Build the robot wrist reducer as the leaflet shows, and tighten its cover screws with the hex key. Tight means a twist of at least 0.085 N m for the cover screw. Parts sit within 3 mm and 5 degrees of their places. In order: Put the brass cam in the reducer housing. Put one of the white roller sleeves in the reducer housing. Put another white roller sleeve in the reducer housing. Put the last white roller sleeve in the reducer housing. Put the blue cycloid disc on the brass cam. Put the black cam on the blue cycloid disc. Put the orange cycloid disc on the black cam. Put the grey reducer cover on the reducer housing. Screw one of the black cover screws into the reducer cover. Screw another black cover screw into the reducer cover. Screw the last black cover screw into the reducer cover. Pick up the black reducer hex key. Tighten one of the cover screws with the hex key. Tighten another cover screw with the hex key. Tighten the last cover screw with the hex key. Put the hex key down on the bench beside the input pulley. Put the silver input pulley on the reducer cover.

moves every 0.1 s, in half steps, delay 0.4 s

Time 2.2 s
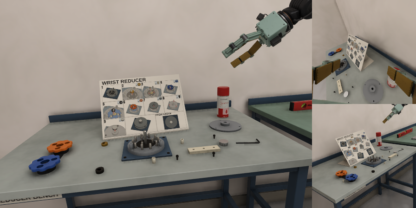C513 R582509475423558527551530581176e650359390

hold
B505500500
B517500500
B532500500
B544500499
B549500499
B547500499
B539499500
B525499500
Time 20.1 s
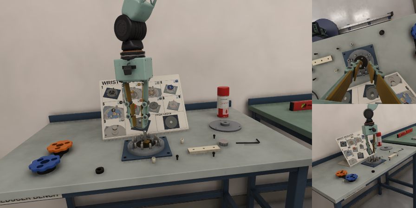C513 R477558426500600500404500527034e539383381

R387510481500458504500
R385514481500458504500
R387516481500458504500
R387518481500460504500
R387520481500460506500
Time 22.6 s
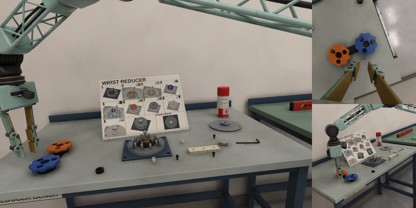C513 R376572409500600500458500409034e481449371

R510540495
R506536496
R502522500
R500508500
hold
hold
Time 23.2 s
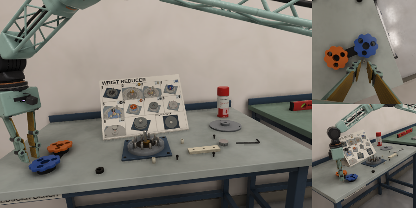C513 R378578407500600500458500409025e481448371

R500500500500500500475
hold
hold
hold
hold
hold
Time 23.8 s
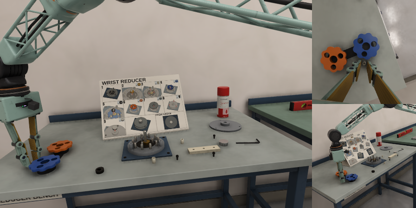C513 R379581407500600500458500409025e481450371

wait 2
R500486500
R500470500
R502450500
R508440502500498500500
R532436506500492498500
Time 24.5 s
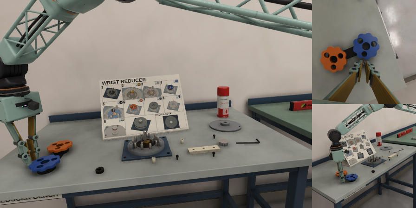C513 R379581407500600500458500409012e481450371

R555442511500488498500
R583448517498486498500
R603456520498486498500
R615464523498486498500
R615470523498486496500
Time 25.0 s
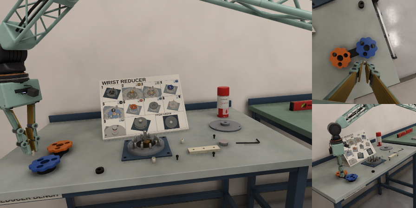C513 R382569408499600501461500408012e485439370

R617478523498486494500
R617482523498486494500
R617486525500486494500
R617488525500488494500
R619492525498488494500
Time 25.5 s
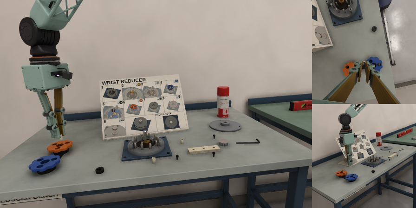C513 R408558414497600501473500404012e503412372

R619494525498486494500
R617498525498486494500
R617500525500488494500
R617504525500486494500
R615506523500486494500
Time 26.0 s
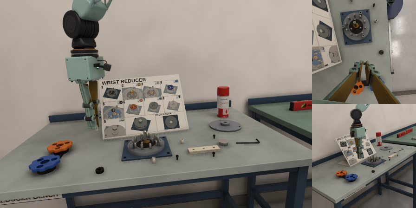C513 R440554420497600501486500401012e522394376

R607512522500486494500
R595520520500486494500
R571526516500488496500
R547534511500490496500
R524544505
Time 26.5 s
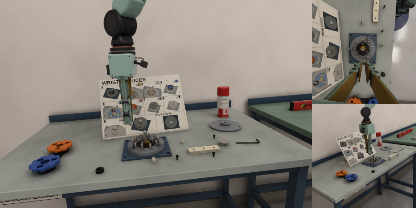C513 R472554426498600500499500400012e538382380

R506552504
R500542502
R500526500
R500510498
hold
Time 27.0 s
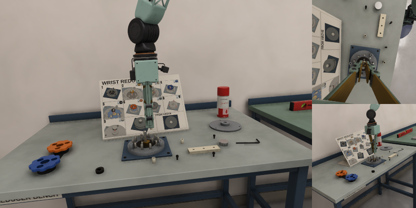C513 R489562430499600500509500400012e543382386

hold
hold
hold
hold
hold
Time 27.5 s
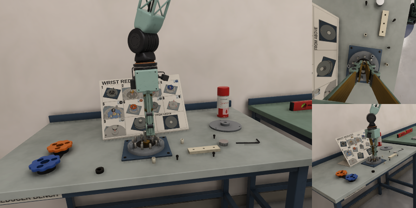C513 R489569430500600500509500400012e540386388

R500502500
R500504500
R500506500500498500500
R500508500
R500508500
R500508500
R500508500
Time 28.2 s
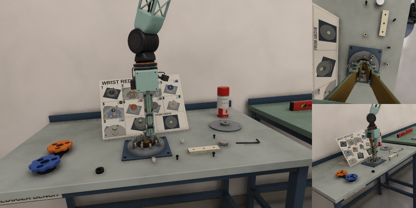C513 R489569430500600500509500400012e540386388

R500510500
R500510500
R500510500
R500512500
R500512500
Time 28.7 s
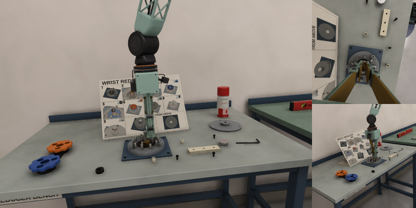C513 R489571430500600500509500400012e539387389

R500510500
R500510500
R500508500500500500510
R500504500500500500508
R500500500
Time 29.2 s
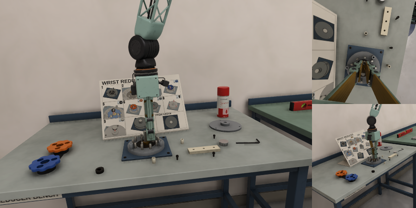C513 R489575430500600500509500400012e537389391

hold
hold
hold
hold
hold
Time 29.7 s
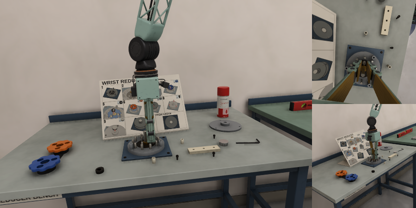C513 R489576430500600500509500400020e536390391

R500490500
R500476500
R500456500
R500444500
R500448498500496500500
R500460496500488500515
R501476486498474498500
R502486474498460498500
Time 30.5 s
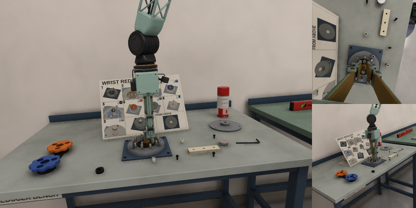C513 R489569430500600500509500400020e539387389

R502498458500448498500
R505506444500438500500
R504514438500434500500
R504520438498434500500
R504524438498434500500
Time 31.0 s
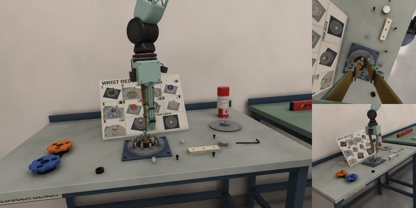C513 R489561426500600500533500406035e544381383

R505526442498436500500
R505524450498442500500
R502524460498450500500
R502520470498460500500
R501518478498468500500
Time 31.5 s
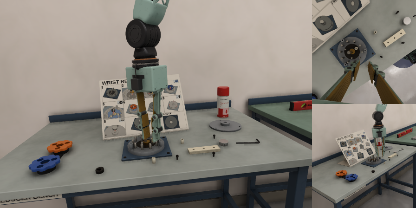C513 R491566409500600501582501443035e541379376

R503512484498480500500
R503508488498488500500
R500504494
hold
hold
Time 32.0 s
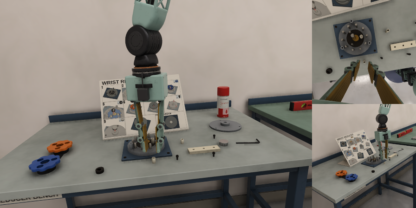C513 R491572400500600501598500480035e536381373

hold
hold
hold
hold
R502508506500500500490
R501518512
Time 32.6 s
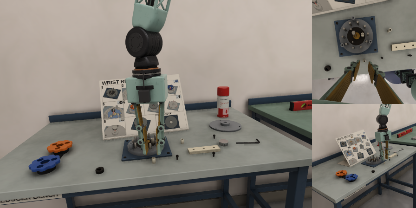C513 R492572399500600500599500483035e535381373

R501532514
R501538510
R502534506
R500522502
hold
R500502500
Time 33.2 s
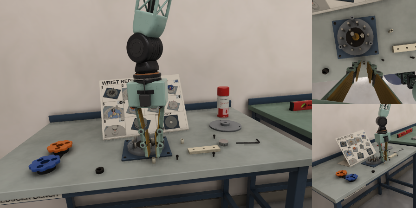C513 R492577401500600499599500483025e533384376

hold
R500500500500500500475
hold
hold
hold
hold
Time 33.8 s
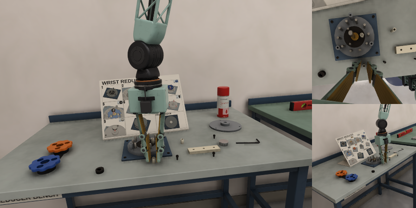C513 R492581402500600500599500483025e530388378

hold
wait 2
R500490500
R500476502500502500500
R495456512500506500500
R488442525500512500500
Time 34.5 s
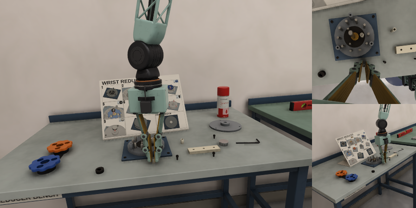C513 R492581402500600500599500483012e530388378

R477436545500518498500
R468442560500520498500
R464458568500520500500
R466474566500518500500
R473492554502516500500
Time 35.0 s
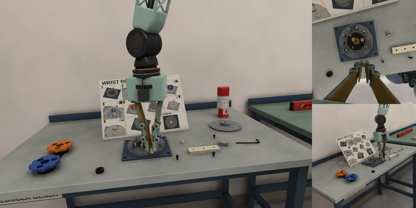C513 R490571406499600500597501477012e536382376

R480506541502514500500
R489520523504508502500
R496530508502504502500
R500526500
R500518500
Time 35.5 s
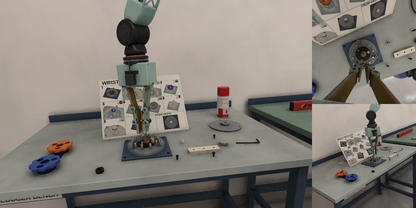C513 R482563422501600499592499461012e538383381

R500510500
R500504500
hold
hold
hold
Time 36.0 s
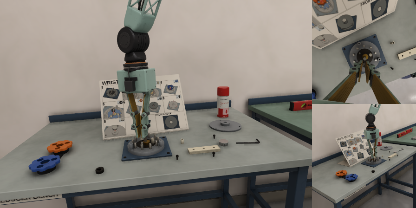C513 R481568424500600500591500458012e535387384

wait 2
R500502500
R500506500
R500508500
R500506500
R500506498
R500506498
R500508500
